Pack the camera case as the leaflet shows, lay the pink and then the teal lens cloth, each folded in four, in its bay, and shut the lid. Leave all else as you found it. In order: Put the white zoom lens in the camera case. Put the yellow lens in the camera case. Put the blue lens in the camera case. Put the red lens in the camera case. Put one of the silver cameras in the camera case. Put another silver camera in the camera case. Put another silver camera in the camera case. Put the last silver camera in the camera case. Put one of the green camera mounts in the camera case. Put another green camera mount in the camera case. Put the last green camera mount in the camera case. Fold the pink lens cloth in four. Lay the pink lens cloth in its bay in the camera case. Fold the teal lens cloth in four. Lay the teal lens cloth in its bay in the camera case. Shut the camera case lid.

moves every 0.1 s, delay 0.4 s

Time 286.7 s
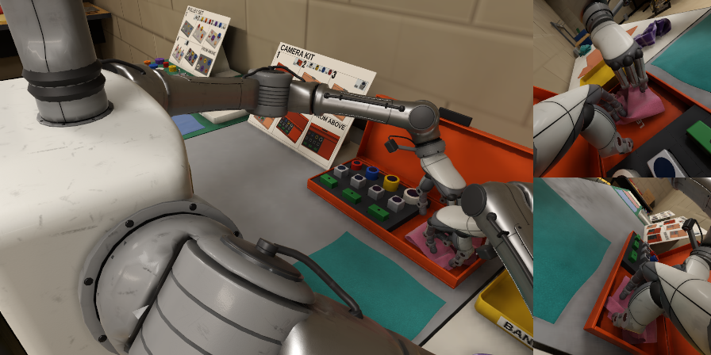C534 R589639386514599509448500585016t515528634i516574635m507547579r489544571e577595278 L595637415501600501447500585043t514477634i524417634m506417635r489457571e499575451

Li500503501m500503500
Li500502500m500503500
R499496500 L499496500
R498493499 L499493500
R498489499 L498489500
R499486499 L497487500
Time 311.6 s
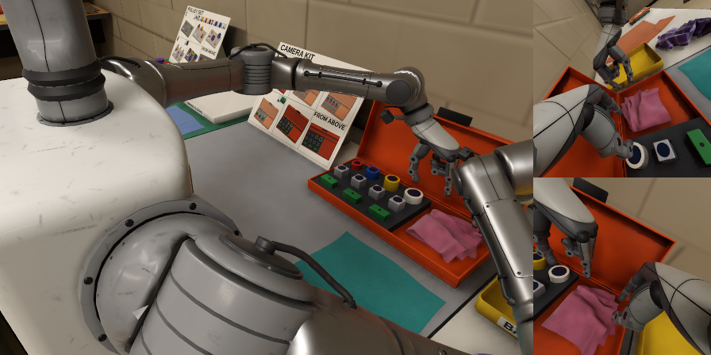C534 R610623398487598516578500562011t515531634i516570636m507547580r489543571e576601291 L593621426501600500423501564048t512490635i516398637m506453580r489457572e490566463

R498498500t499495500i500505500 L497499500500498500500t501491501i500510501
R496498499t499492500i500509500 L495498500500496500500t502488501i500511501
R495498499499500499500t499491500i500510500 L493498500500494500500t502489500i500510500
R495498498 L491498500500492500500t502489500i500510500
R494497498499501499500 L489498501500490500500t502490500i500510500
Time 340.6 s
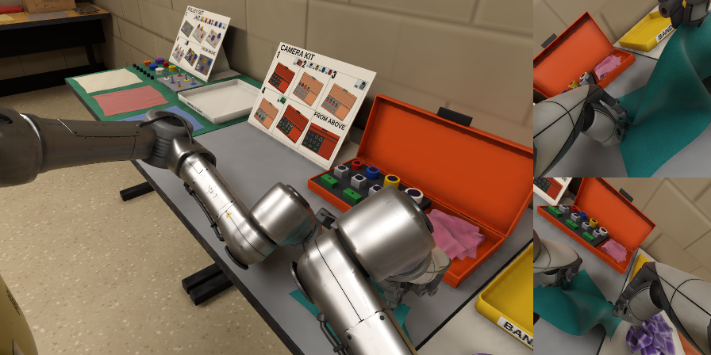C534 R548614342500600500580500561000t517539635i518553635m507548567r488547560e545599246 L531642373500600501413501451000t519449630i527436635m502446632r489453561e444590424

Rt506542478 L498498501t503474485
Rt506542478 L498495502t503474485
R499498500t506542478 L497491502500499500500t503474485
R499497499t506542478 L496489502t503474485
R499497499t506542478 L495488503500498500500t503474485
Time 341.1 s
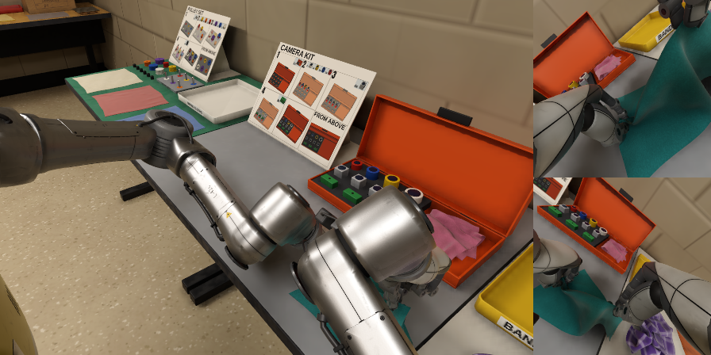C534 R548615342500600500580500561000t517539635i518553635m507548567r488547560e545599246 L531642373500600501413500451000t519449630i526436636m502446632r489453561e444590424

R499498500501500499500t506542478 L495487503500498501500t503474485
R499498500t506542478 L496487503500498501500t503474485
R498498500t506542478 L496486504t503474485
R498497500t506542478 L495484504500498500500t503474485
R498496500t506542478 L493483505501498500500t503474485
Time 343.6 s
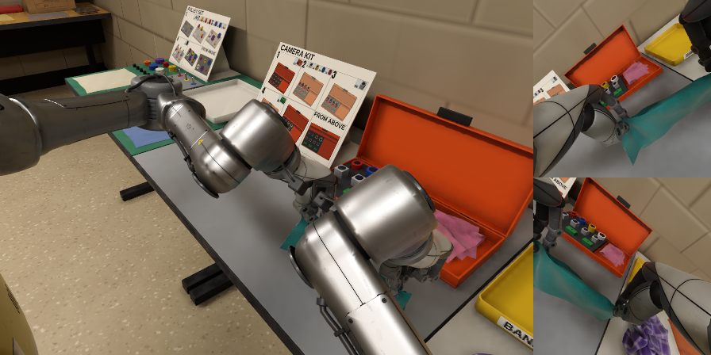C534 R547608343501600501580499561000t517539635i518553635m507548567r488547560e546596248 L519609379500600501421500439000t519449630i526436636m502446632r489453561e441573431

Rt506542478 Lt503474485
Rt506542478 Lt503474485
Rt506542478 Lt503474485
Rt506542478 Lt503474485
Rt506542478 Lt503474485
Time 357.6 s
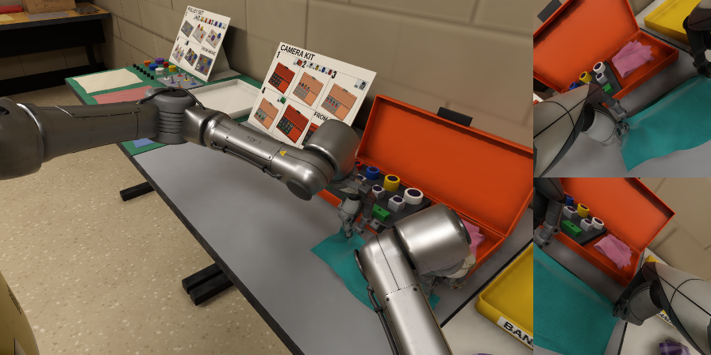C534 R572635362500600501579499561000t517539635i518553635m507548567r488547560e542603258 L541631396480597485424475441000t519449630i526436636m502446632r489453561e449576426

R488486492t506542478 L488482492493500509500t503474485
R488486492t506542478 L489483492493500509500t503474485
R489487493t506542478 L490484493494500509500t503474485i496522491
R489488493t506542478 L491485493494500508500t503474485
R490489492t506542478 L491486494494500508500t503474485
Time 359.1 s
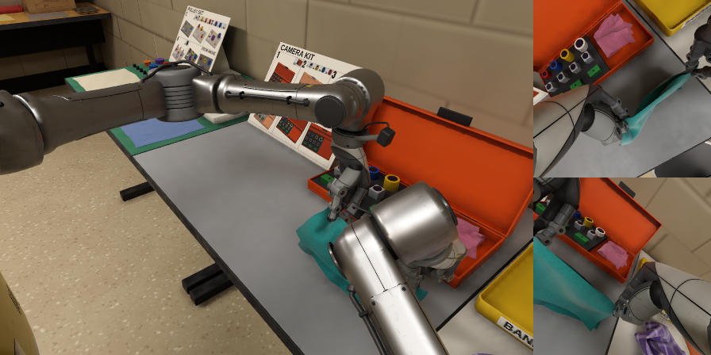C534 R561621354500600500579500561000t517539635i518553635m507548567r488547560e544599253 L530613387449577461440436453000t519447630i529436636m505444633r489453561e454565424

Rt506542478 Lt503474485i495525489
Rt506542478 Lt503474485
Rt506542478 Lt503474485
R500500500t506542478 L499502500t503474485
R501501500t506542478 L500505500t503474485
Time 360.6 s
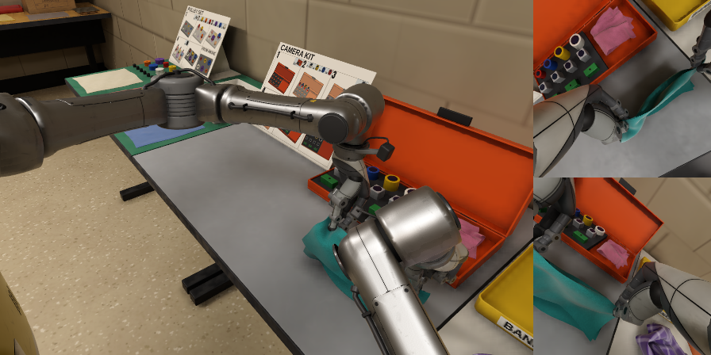C534 R563624355500600501579500561000t517539635i518553635m507548567r488547560e544600253 L531620388449577462440436452000t519447630i529436637m505444633r489453561e455568423

R511509507t506542478 L510510509503500496500t503474485
R510510507t506542478 L509512508505500493500t503474485
R509511507t506542478 L508512507506500491500t503474484
R508511506t506542478 L508512507506500491500t503474484
R508510505t506542478 L507511507506500492500t503474484
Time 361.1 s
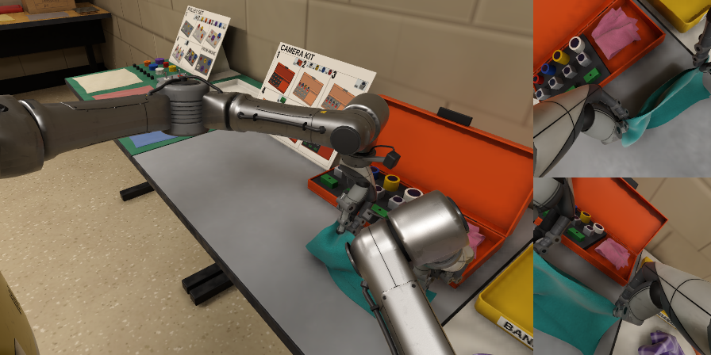C534 R568628359500600500579500561000t517539635i518553635m507548567r488547560e544601256 L537626393451579464438439451000t519447630i529437637m505444633r489453561e457571420

R507510505t506542478 L506510505506500492500t503474485
R505508504t506542478 L504509504506500492500t503474485
R503507503t506542478 L503509503506500492500t503474484
R503506503t506542478 L503508502506500492500t503474484
R503506503t506542478e500499504 L503507502505500493500t503474484
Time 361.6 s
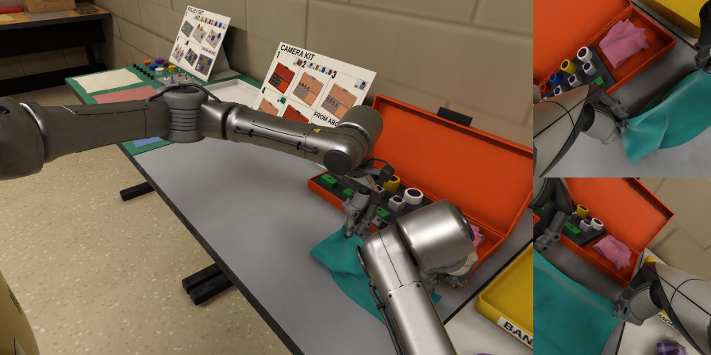C534 R573634362500600500579500561000t517539635i518553635m507548567r488547560e543602259 L542633397462588472430453446000t519447630i529437637m505444633r489453561e456574421

R503505502t506542478 L502507502504500494500t503474484
R503504501t506542478 L501506501504500495500t503474484e499503500
R501502501t506542478 Lt503474484
Rt506542478 Lt503474484
Rt506542478 L499499500500500499500t503474484
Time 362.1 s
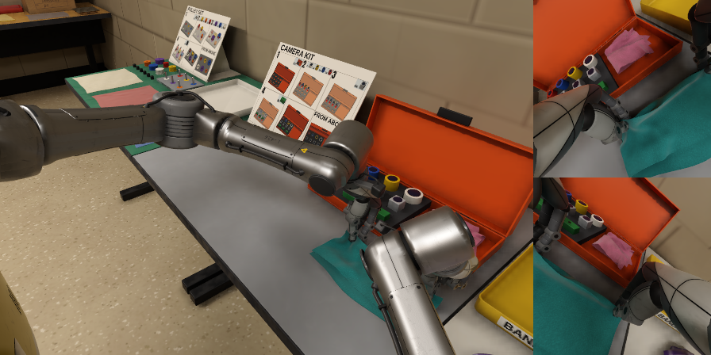C534 R576639364500600500579500561000t517539635i518553635m507548567r488547560e542603261 L545638399474595482425468442000t519447630i529437637m505444633r489453561e453578422

Rt506542478 Lt503474484
Rt506542478 Lt503474484
Rt506542478 Lt503474484
Rt506542478 Lt503474484
Rt506542478 Lt503474484
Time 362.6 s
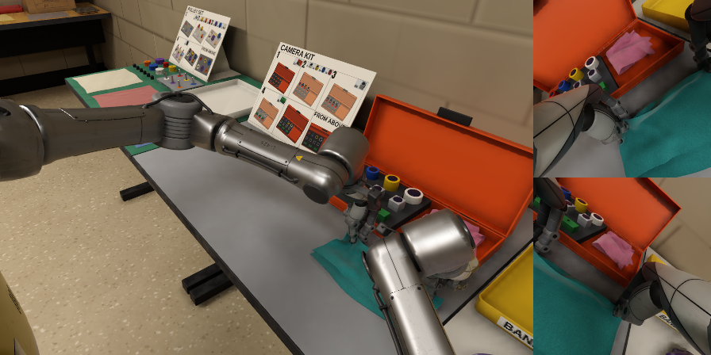C534 R576640365500600501579500561000t517539635i518553635m507548567r488547560e542603261 L546639400478596484424473441000t519447630i529437637m505444633r489453561e451579423

Rt506542478 Lt503474484
Rt505542479i508463476 Lt503474485i492523490
Rt504531486i506473485m500500503r501499502 Lt501485491i494515493m501508495r500501501
R500499499t500508496i501499497m500498507r501499505 L500498500501500499500t497509501i498499497m502491500r500502506
Rt498489500i498524502m500500509r501497508 Lt495529504i502488499m502479502r500501507
Rt498485499i498524500m500500507r500499506 L499497500501500498500t494534505i500486499m502476503r500501506
R499498500t497483500i498522500m500500505r500499505 L499497500501500498500t494532504i500487500m501479502r500501505
R499497500t499493500i499506499m500499504r500499504 Lt498511500i500495499m500493500
Rm499500502 L499498499501500499500t500501500i500499500
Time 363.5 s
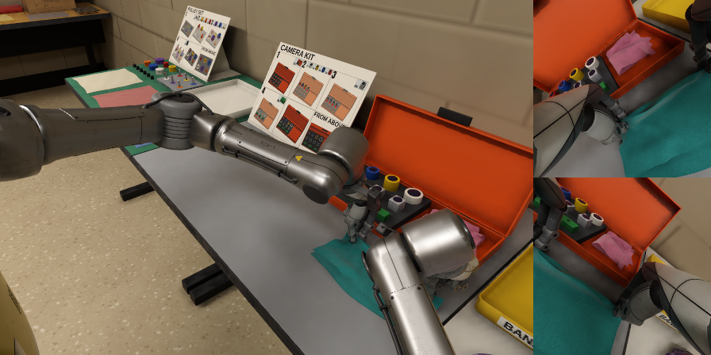C534 R577640365500600501579500561000t517539634i518554635m507548571r489546563e542603261 L546639400478596485423474441000t519447629i525433636m505443633r489455563e451579423

Ri500498501r500500501 L499498498502500498500i500501500m500502500
Rt500501500 L499498499
R499498499 L499498500501500499500m500501500
R499498500 L499497500501500498500
R499498500 L499498500501500498500
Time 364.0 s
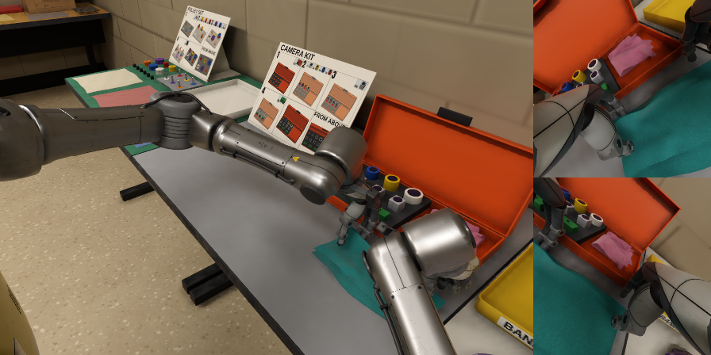C534 R577639365500600501579500561022t514524634i516578635m507547580r490543571e542602261 L546638400481597486423477441046t513481634i525418635m507418635r489456571e451579423

L499498500501500498500
hold
L499498499501500499500
R499498499 L499498500501500499500
L499499500501500499500
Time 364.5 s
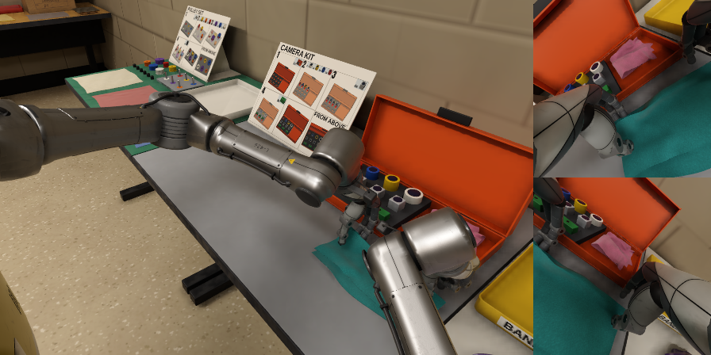C534 R577639365500600501579500561022t514525634i516577636m506547580r490544571e542602261 L546638400484598489422480440044t514480634i525419635m507419635r489456571e450580424

hold
hold
hold
hold
hold
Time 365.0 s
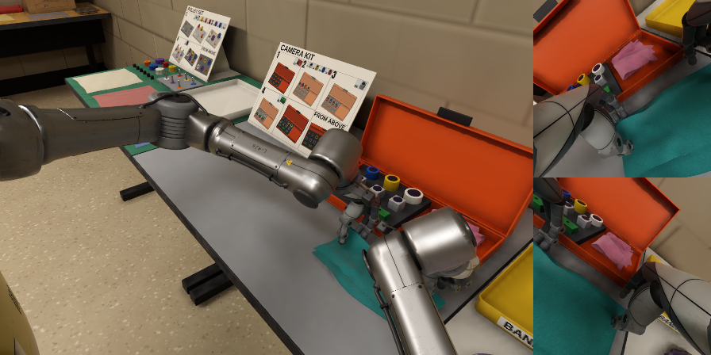C534 R577639365500600501579500561022t514525634i516577636m506547580r490544571e542602261 L546637400486599490422483440044t514480634i525419635m507419635r489456571e449580424

hold
R499498500 L499497499501500499500
R499496500 L499495499
R499493500 L498493499502500497500
R499490500 L498492499503500496500
R498489500 L498491499503500496500
R498489500 L499490499503500496500
R499491500 L499491498503500496500
R499492500 L499492498503500496500
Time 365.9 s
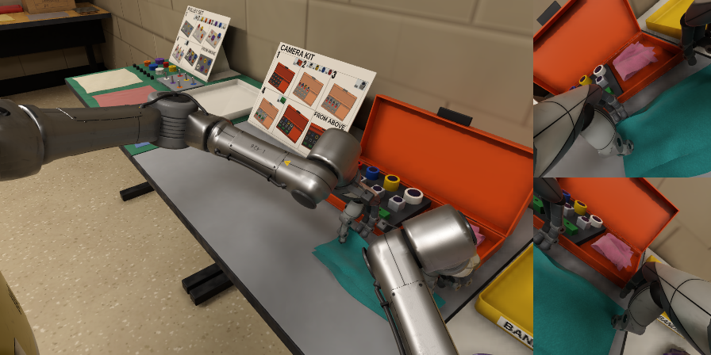C534 R577638365500600501579500561022t514525634i516577636m506547580r490544571e542602261 L546636400488599492421486440044t514480634i525419635m507419635r489456571e449580425

R499493499 L499494499502500497500
R499494499 L499495500501500498500
hold
hold
hold
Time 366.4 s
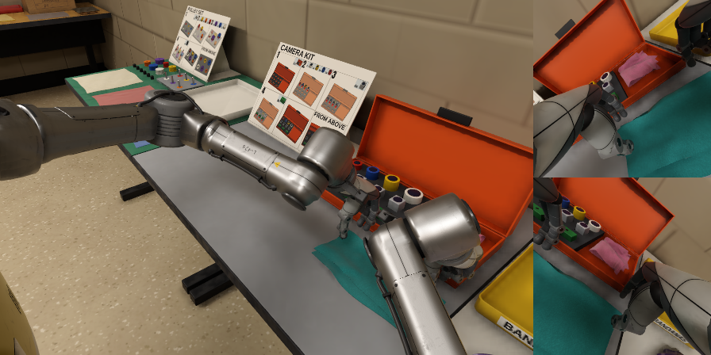C534 R576633365500600501579500561021t514525634i516577636m506547580r490544571e543600262 L546632400496600498421495439044t514480634i525419635m507419635r489456571e447579426

Rt500499500i500501500m500500501
Rt499492502i501510502m500501511
Rt497480502i502521502m499515538
Rt496472500i505525500m498539550
Rt496475497i506522497m500561538
Rt498485497i507514497m502544515
Rm502526502
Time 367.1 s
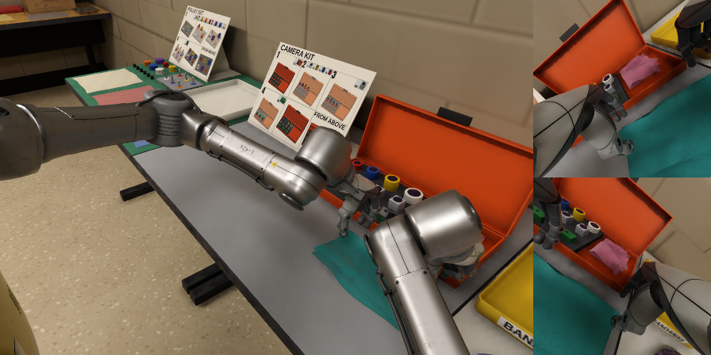C534 R576632365500600501579500561026t514522635i517581637m506547583r490544571e544599262 L546631400497600499421497439044t514480634i525419635m507419635r489456571e446579426

Rm501510500
hold
R498499499t501505501i500496501m500493500 Lt500502500i500498500m500498500
R498499499500498500500t501508501i500493501m500488500 L500499499500502500500
R497498499500496500500t502510500i500491500m500488500 L500498499500504500500t500501500
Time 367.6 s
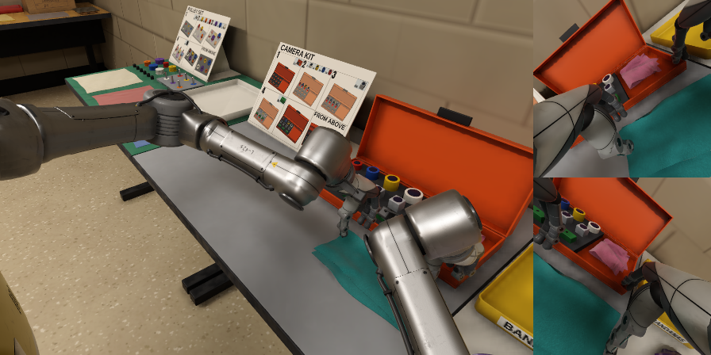C534 R576632365500600501579500561103t509490633i525612635m507607635r490544571e544599262 L546631400497600499421497439044t514480634i525419635m507419635r489456571e446579426

R495498499500494500500t502510500i500490500m500490500 L501497499501507500500
R493498498500492500500t502509500i500490500m500491500 L501497498501509499500
R491497497500490500500t502510500i500490500m500490500 L501498498500511499500
R491497497500488500500t502510500i500490500m500490500 L501498498500513499500e496495504
R491497497500487500500t502510500i500490500m500495500 L502497498500514499500
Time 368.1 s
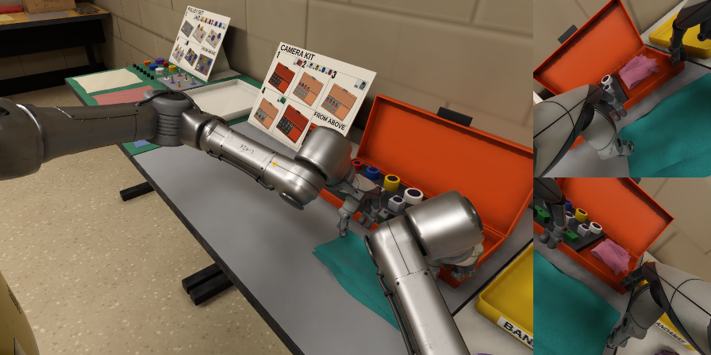C534 R576632365500600500578500563088t510499634i526605636m507601635r490544571e544599261 L546631400497600499419497441047t513481634i525417635m507417635r489456571e446579427

R491497497500486500500t501503500i500496500m500495500 L502496498500514499500
R491497496500486500500t500503500i500496500 L502497498500515499500
R490496496500486501500t500503500i500496500m500497500 L502497498500515499500
R490496496500486501500t500503500i500497500 L502497497500515500500
R490496496500486500500t501515498i499492499m500492498r500500498 L502496497500514500500
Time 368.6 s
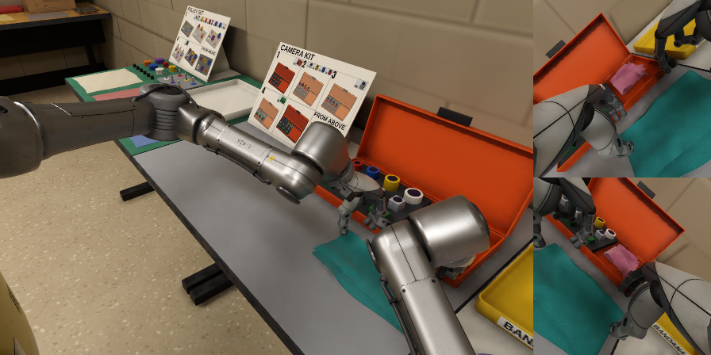C534 R571631364500600500562500578055t513515634i526587636m507586635r490544571e545598256 L548630399498600500407498462047t513481634i525417635m507417635r489456571e444576429

R490497496501486500500t500501500i500499500m500499500r499500500 L502496497500514499500
R490497496500486500500i500501500m500502501 L502497498499515499500
R490497496500486501500m500504501r500500501 L502498498499515499500
R489497498500486501500 L502498498500514499500
R489497499500486500500e504490499 L502498498500514499500e504491500
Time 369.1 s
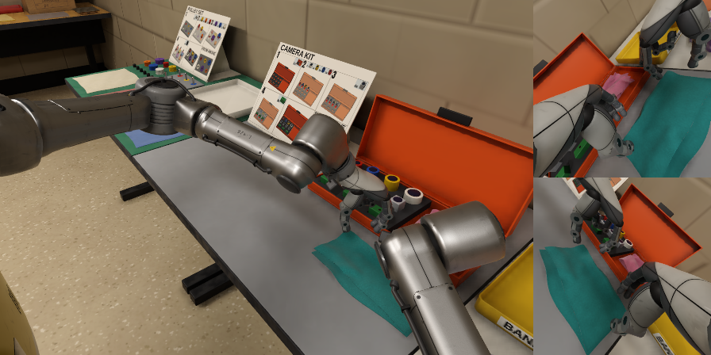C534 R567630362500600500542500591044t514521634i525581636m507581635r490544571e546595252 L549629398499600501401499486047t513481634i525417635m507417635r489456571e443574430

R489497501500486500500 L503498497500514500500
R489498502500487501500 L503499495500515500500
R488500503500487501500 L504499493499515500500
R488500504500486500500 L505499493499514500500
R488500504500486500500 L505500493500514500500
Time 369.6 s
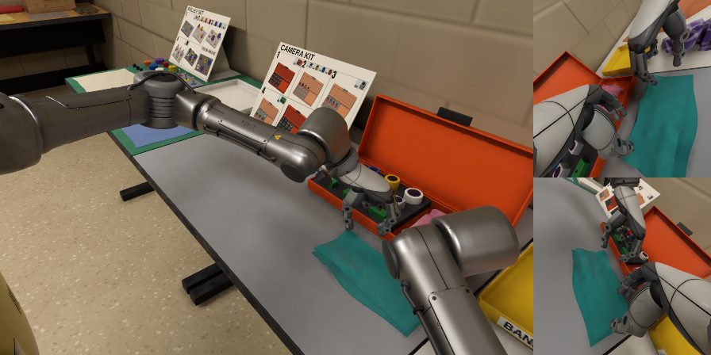C534 R562629361500600500518500598047t513519634i525582636m507582635r489544571e548592249 L551628397500600501401500513047t513481634i525417635m507417635r489456571e443570431

R488500504500486500500 L505500492500515500500
R488500504500486500500 L505499493500515500500
R488500504500486501500 L505499494500515500500
R488500503500486501500 L505500494500514500500
R488500503500486500500 L505500494500514500500
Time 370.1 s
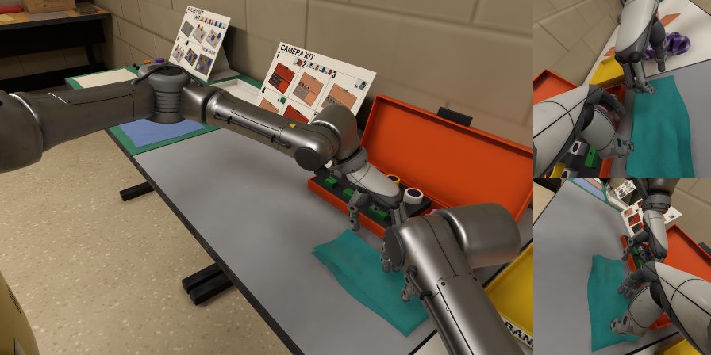C534 R556629362500600500492500600048t513519634i525582636m507583635r489544571e549589251 L553628394500600501408500539047t513481634i525417635m507417635r489456571e447567429

R488501504500486500500 L505501493500515500500
R487502506500486500500 L505502492500515500500
R486506509500487500500 L506505490500514500500
R485511513500488500500 L506510488500513500500
R487515514500490500500 L506515488500511500500
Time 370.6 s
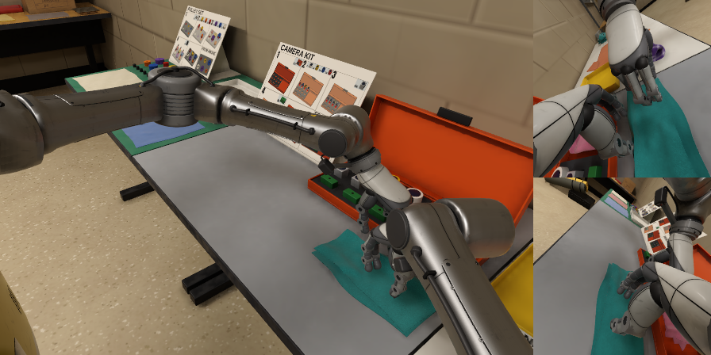C534 R550629364500600500467500594048t513519634i525582636m507583635r489544571e550587255 L557629391501600500421500562047t513481634i525417635m507417635r489456571e453567425

R491516510500493500500 L504517490500508500500e517509482
R495514505 L502515493500505500500
R497510502500499500500 L500511497
R499506500 L498507499
L498502500
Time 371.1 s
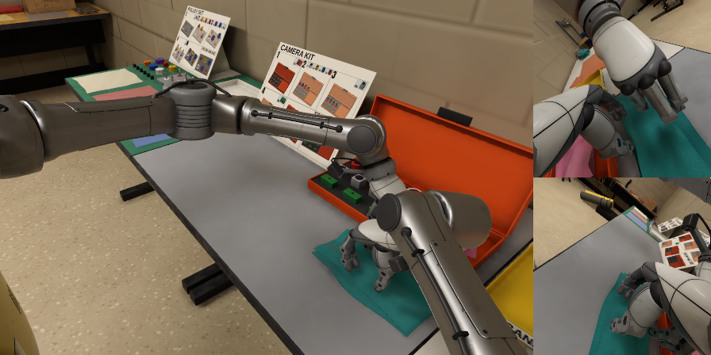C534 R543635370500600500445500584048t513519634i525582636m507583635r489544571e548589265 L561634385501600500440501580047t513481634i525417635m507417635r489456571e463572415

hold
hold
hold
R499500500 L499500500
R498503500 L499502500
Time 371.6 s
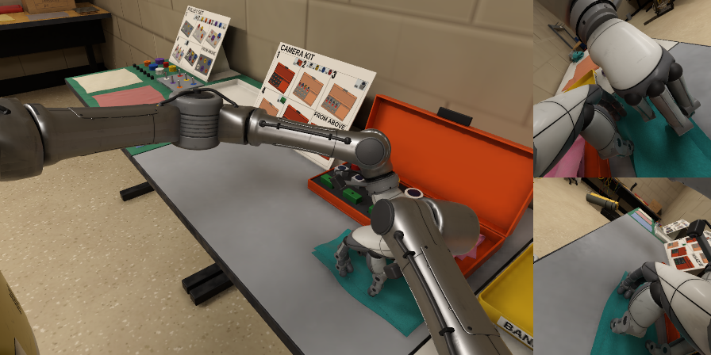C534 R542639371500600500444500583048t513519634i525582636m507583635r489544571e547591266 L561639384500600500443500582047t513481634i525417635m507417635r489456571e464574414

R498505501 L498505500
R498506500 L498507500
R499506500 L499506500
R499505500 L499504499
R499504499 L499503499
hold
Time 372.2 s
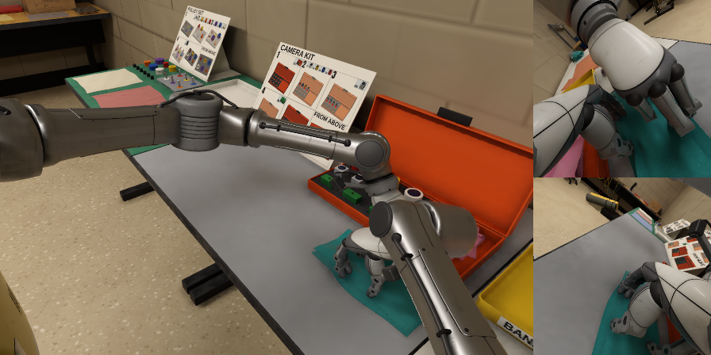C534 R542641371500600500444500583048t513519634i525582636m507583635r489544571e546592266 L561641384500600500443500582047t513481634i525417635m507417635r489456571e464575413

R500503499t500501500
hold
Rm501501501 Lt500501500
Ri500501500 Li501500501
hold
Rt500501500m500502501
hold
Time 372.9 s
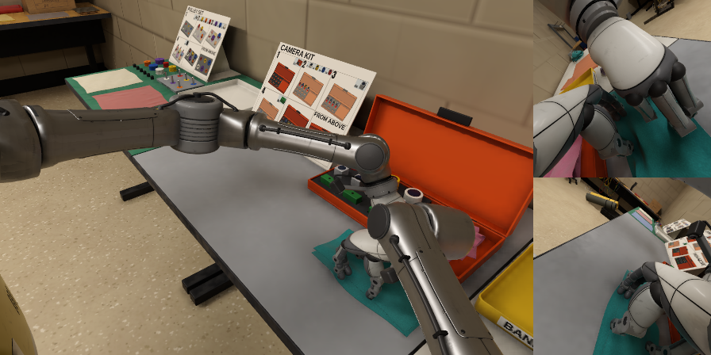C534 R542642371500600500444500583048t513518634i525583635m507582635r489544571e546592266 L561642384501600500443500582047t513481634i526418636m507418635r489456571e464576413

Li500499500m500499501
Rt500502500
Ri500498500m500499501 Lt500498500i500503500m500501501
Rt501505500i500495500m500496500 Lt501495500i500506500m500505500
R499502499i500495500m500495500 Lm500505500
Ri500495500m500495500 L498502500t501495500i500506500m500505500
Rt501504500i500495500m500495500 Lt501496500i500506500m500505500
Ri500495500m500496500 L498503500t501496500i500506500m500505500
Rt501504500i500495500m500496500 Lt501496500i500507500m500505500
Rt501504500i500495500m500496500 Lt501495500i500506500m500505500
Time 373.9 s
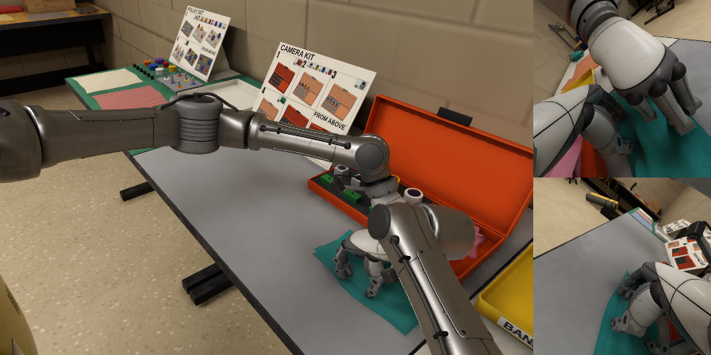C534 R542642371500600500444500583041t514521634i525578635m507578635r489544571e546592266 L561642384501600500443501582039t514478634i526423636m507422635r489456571e464576413

R500503500t501504500i500495500m500496500 Lt501495500i500507500m500505500
Rt501504500i500495500m500496500 Lt501495500i500507500m500505500
Rt501504500i500495500m500496500 L499502500t501495500i500507499m500505500
R499502499t501505500i500494500m500496500 Lt501494500i499508499m500505500
Rt501505500i500494500m500496500 L498503500t501494500i499507500m500505500
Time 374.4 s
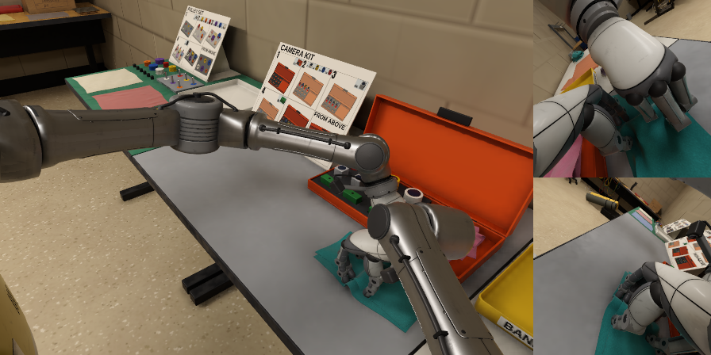C534 R542642371500600500444500583030t514525634i525570636m507572635r489544571e546592266 L561641384501600500443501582026t515473634i526431636m507430635r489456571e464576413

Rt501505500i500494499m500496500 Lt501494500i500506500m500505500
Rt501505500i500494499m500496500 Lt501494500i500507500m500505500
Rt501505500i500495500m500496500 L499503500t501493500i500507499m500506500
Rt501505500m500496500 Lt501492500m500506500
R500503500t501505500i500496500m500496500 L499502499t501497499m500506500
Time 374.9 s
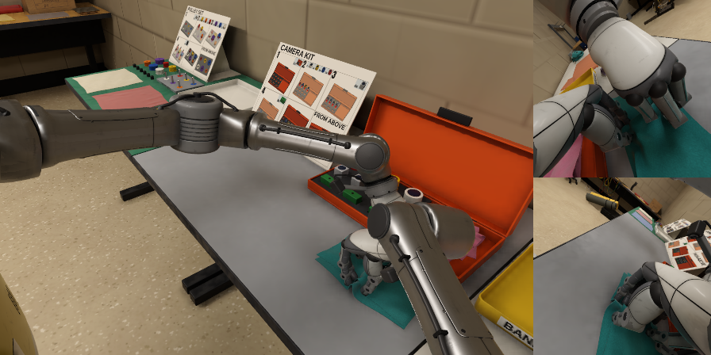C534 R542642371500600500444500583017t515530634i526562636m507565635r489544571e546592266 L561641384501600500443501582011t516467635i526441636m507438636r489456571e464576413

Rt501505500i500495499m500496500 Lt501494498i499502499m500502499
Rt501505500i500495499m500495500 Lt503479493i497509497m499508495r500500499
R499502499t501506500m500495500 Lt505464485i495515493m498514491r500500497
Rt500501500m500495500 Lt506455477i493520490m498519488
R499503499m500494499 Lt506456477r500500497
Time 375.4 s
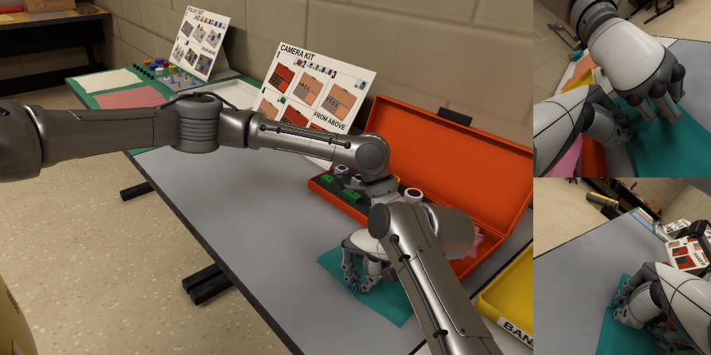C534 R542642371500600500444500583005t516536634i526555635m507559635r489544571e546592267 L561641384501600500443500582002t516464636i527446636m507445636r489456571e464576413

Rt502518495i497494498m499493496r500500499 Lt506456477i491518491r500500497
Rt504533487i495487495m498487492r500500497 Lt506457477i493520490r500500497
Rt506544478i493481491m498482488 L499502500t506457478r500500497
R499501499t506543478i493480490m497481488r500500497 L499501500t506457478r500499497
R499499499t506543478i493480490r500500497 L499498500t506457478i493521490r500499497
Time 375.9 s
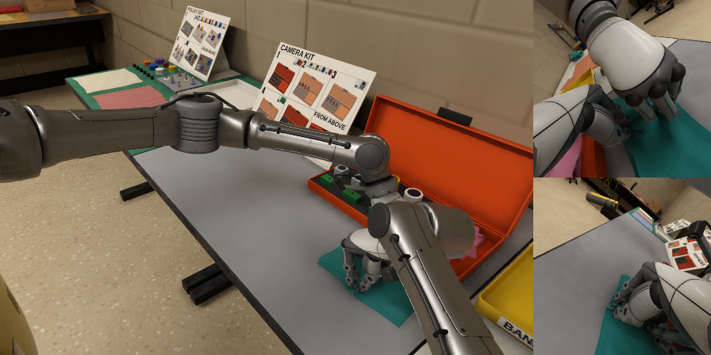C534 R542642372500600500444500583001t516536635i526552635m507554636r489544571e546592267 L561641384501600500443500582000t517461635i526446636m506446635r489456567e464576413

R499496499t506543478m498480488r500500497 L499495500t506457478
R499492499t506543478r500500497 L498491499t506457478r500499498
R499488499t506543478r500501497 L498488499t506457478
R499486499t506543478r500501497 L498486499t506456477m499519488r499499499
R499486500t506543478i492480490r500501497 L498486500t506456477
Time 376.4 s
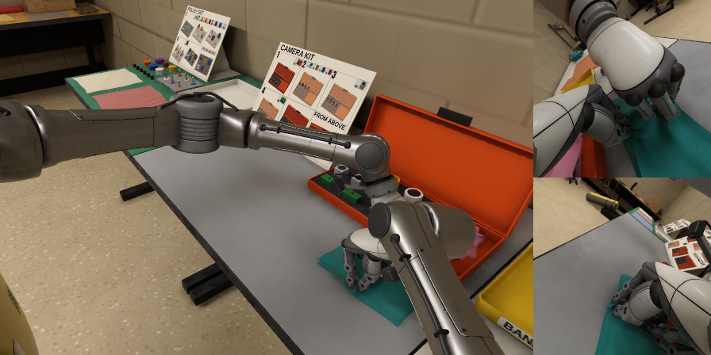C534 R542641371500600500444500583000t517539635i527552635m506555635r489544566e546592266 L561641384500600500443500582000t517461635i526446636m506446635r489455562e464576413

R499487500t506543478 L499487500t506456477
R498488500t506543478r500501498 L499489500t506456477r500499500
R499489499t506543478r500502499 L499490499t506456477
R499492499t506543478 L499492499t506456477
R499494499t506543478 L499493500t506456477
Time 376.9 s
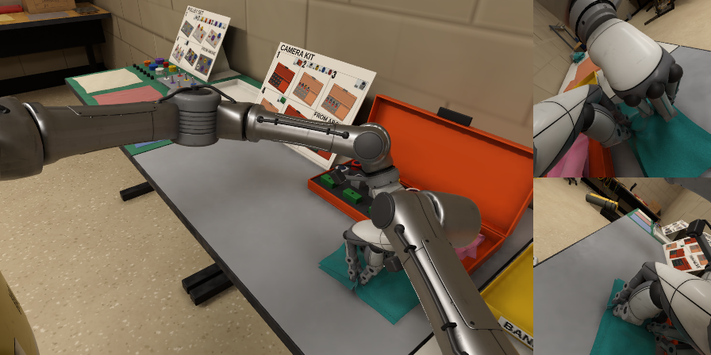C534 R542636371500600500444500583000t517539635i527553635m506554635r489545562e547590266 L561635384501600500443500582000t517461635i527447636m506446635r489454560e463573415

Rt506543478 L499496500t506456477
Rt506543478 Lt506456477
Rt506543478 Lt506456477
Rt506543478 Lt506456477
R499499499t506543478 Lt506456477
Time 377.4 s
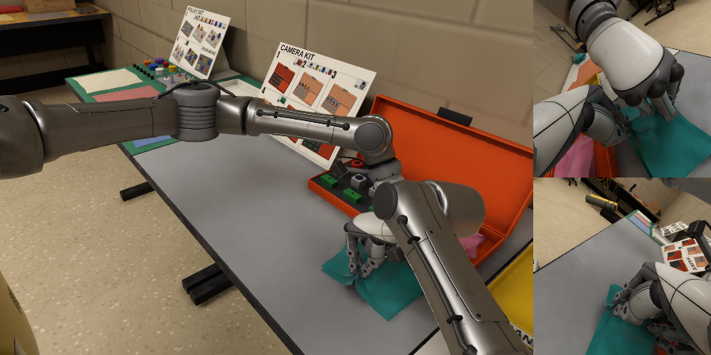C534 R542631371500600500444500583000t517539635i527553635m506554635r489547560e548587266 L561631384501600500443500582000t517461635i527447636m506446635r489453560e463571415

Rt506543478 Lt506456477
Rt506543478 Lt506456477
Rt506543478 Lt506456477
Rt506543478 Lt506456477
Rt506543478 Lt506456477
Rt506543478 Lt506456477
Rt506543478 Lt506456477
Rt506543478 Lt506456477
Rt506543478 Lt506456477
Rt506543478 Lt506456477
Rt506543478 Lt506456477
Rt506543478 Lt506456477
Rt506543478 Lt506456477
Rt506543478 Lt506456477
Rt506543478 Lt506456477
Rt506543478 Lt506456477
Rt506543478 Lt506456477
Rt506543478 Lt506456477
Rt506543478 Lt506456477
Rt506543478 Lt506456477
Rt506543478 Lt506456477
Rt506543478 Lt506456477
Rt506543478 Lt506456477
Rt506543478 Lt506456477
Rt506543478 Lt506456477
Rt506543478 Lt506456477
Rt506543478 Lt506456477
Rt506543478 Lt506456477
Rt506543478 Lt506456477
Rt506543478 Lt506456477
Rt506543478 Lt506456477
Rt506543478 Lt506456477
Rt506543478 Lt506456477
Rt506543478 Lt506456477
Rt506543478 Lt506456477
Rt506543477 Lt506456477
Rt506543477 Lt506456477
Rt506543478 Lt506456477
Rt506543478 Lt506456477
Rt506543477 Lt506456477
Rt506543477 Lt506456477
Rt506543477 Lt506456477
Rt506543478 Lt506456477
Rt506543478 Lt506456477
Rt506543477 Lt506456477
Rt506543477 Lt506456477
Rt506543478 Lt506456477
Rt506543478 Lt506456477
Rt506543477 Lt506456477
Rt506543477 Lt506456477
Rt506543478 Lt506456477
Rt506543478 Lt506456477
Rt506543477 Lt506456477
Rt506543477 Lt506456477
Rt506543477 Lt506456477
R499498500t506543478 L499498500t506456477
R499496500t506543478 L499495500t506456477
R499492500t506543477 L499492499t506456477
R499488499t506543477 L499488499t506456477
R499484499t506543477 L498485500t506456477
R500480500t506543477 L498482500t506456477
R500477500t506543477 L499479500t506456477e504488499
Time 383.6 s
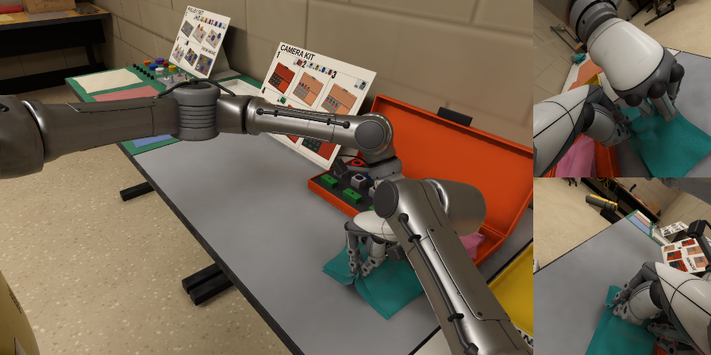C534 R542630371500600500444500583000t517539635i527553635m506554635r489547560e548587266 L561630384500600500443500582000t517461635i527447636m506446635r489453560e463570415

R500476500t506543477 L500477499t506456477e502485499
R501476499t506543477 L500475498500500499500t506456477
R502475497499499499500t506543477 L500475497t506456477
R502475495498499499500t506543477 L502475495499499499500t506456477
R503475493498499499500t506543477 L504476493498499499500t506456477
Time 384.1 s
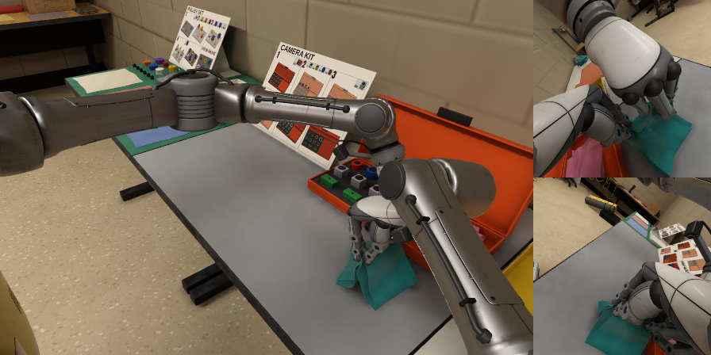C534 R542620371500600500444500583000t517539635i527553635m506554635r489547560e550582267 L561620384501600500443501582000t517461635i527447636m506446635r489453560e463564417

R505478490497499498500t506543477 L506477491498499498500t506456477
R508480488497499498500t506543477 L508479487497499498500t506456477
R510483485497499498500t506543477 L510483484497499498500t506456477
R512488482497499498500t506543477 L511488483497500498500t506456477
R513491481497500498500t506543477 L513492481497500497500t506456477
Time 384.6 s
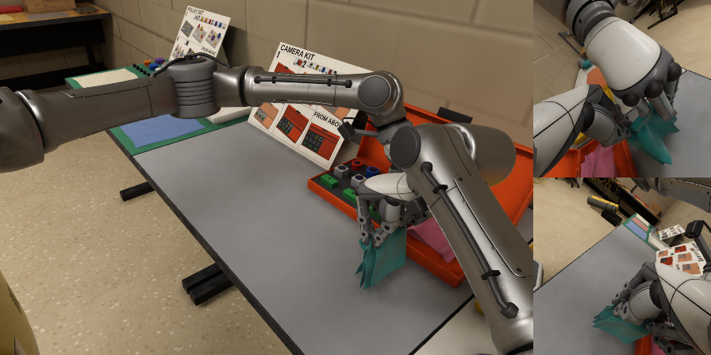C534 R544609369501600498443503582000t517539635i527553635m506554635r489547560e551575267 L563609382502600498442503581000t517461635i527447636m506446635r489453560e463560417

R513493481497500498500t506543477 L514494480497499497500t506456477
R513494481497499498500t506543477 L513496481498499498500t506456477e513500484
R513495481496499498500t506543477 L512496482498499498500t506456477e514498484
R513496482497500498500t506543477e502492492 L512496482497500498500t506456477
R512496484497500498500t506543477 L511495484497500498500t506456477
